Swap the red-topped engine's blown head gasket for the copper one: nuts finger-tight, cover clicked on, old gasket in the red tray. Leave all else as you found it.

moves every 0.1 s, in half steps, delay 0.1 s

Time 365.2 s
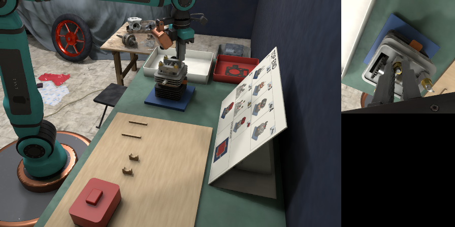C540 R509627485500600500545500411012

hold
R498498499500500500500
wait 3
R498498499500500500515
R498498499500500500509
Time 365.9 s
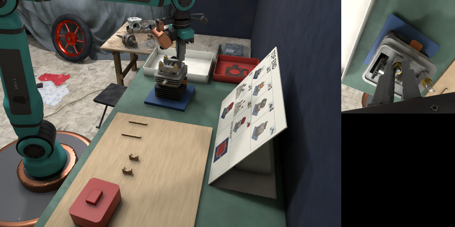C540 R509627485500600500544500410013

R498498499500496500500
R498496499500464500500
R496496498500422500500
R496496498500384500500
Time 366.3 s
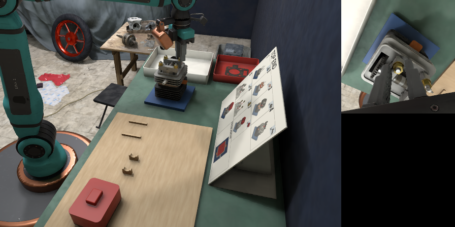C540 R509627484500600500557500418021

R497498498500364500500
R499498499500356500500
R499498498500354500500
R499498498499354498500
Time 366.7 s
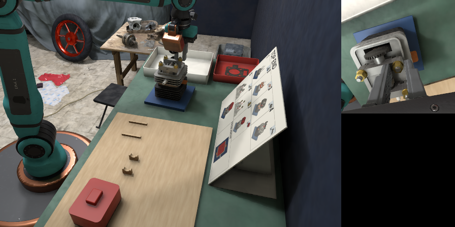C540 R509627484500600500596500471021

R498498500500354498500
R498498500500354498500
R498498500500354500500
R498498499500354500500
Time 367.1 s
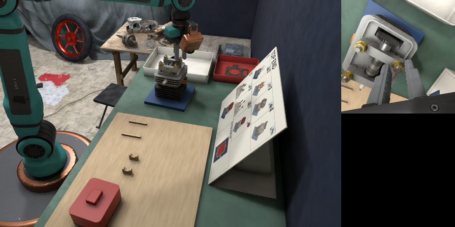C540 R509627484500600500587500550021

R498498499500354500500
R497496500500354500500
R497496499500354500500
R497496499500354500500
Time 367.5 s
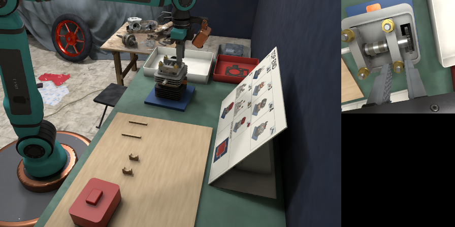C540 R509627484500600500513500599021

R498498498500354500500
R498498500500354500500
R498498499500354500500
R498498499500354500500
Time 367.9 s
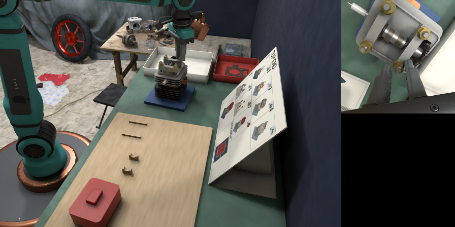C540 R509627484500600499437500578021

R498498499500354500500
R499498498501354502500
R498498501501354502500
R498498501500354500500
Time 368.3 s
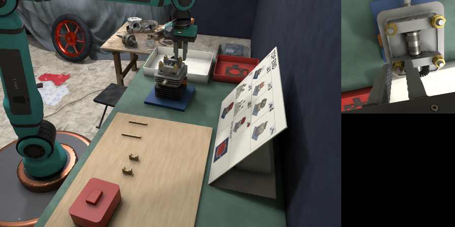C540 R509627484500600499402500518021

R498498500500354500500
R498496500500360500500
R498496499500370500500
R498498499500398500500
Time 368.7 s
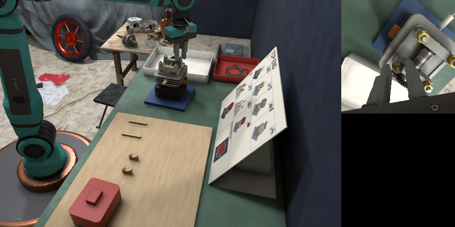C540 R509627484500600500419500442021

R498498499500436500500
R499498498500470500485
hold
hold
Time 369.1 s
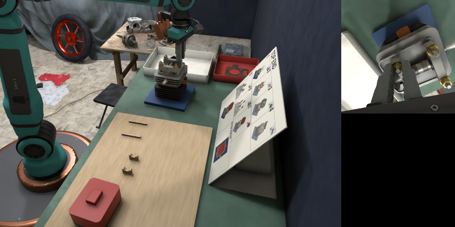C540 R509627484501600500445500416013

hold
R497498499500526500500
R497498499500568500500
R497498499500610500500
R499498498500634500500
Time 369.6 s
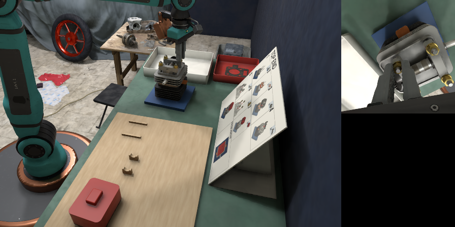C540 R509627484500600500430500428012

R498498499500642500500
R498498499500646500500
R498498499500646500500
R498498500500646500500
